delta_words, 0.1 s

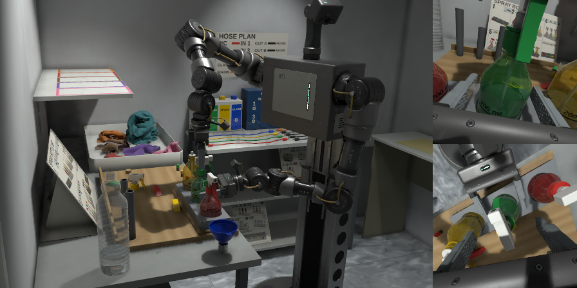R -43 487 1422, 1 100 0, 7 0 -100, 98. L -43 599 1422, -97 14 -19, -19 0 98, 88. Base. Camera 695, 1 29 96, 100 -2 0

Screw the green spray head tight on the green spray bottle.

R right 0 ccw 7 L right 0 B500500500
